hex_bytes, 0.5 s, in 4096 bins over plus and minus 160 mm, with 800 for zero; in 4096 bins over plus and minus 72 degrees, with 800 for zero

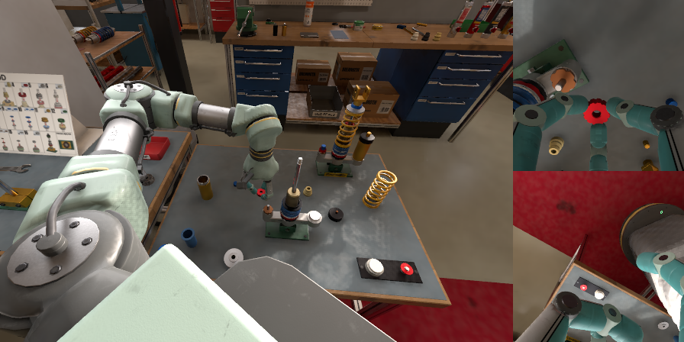R 491 242 -66, 0 100 0, -100 0 4, 71, tips 0 28 103, 44 25 147, -44 26 146. L 11 507 404, 0 100 0, -100 0 5, 23, tips 0 18 146, 18 -10 146, -17 -10 146. Base. Head 38 46. Camera 1371, 0 72 69, 100 0 0

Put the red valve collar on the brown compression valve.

8057F78048008008007FC80080080080080080080080080091E7467F27FD801824F1C800800800800800800800800800800800800800800
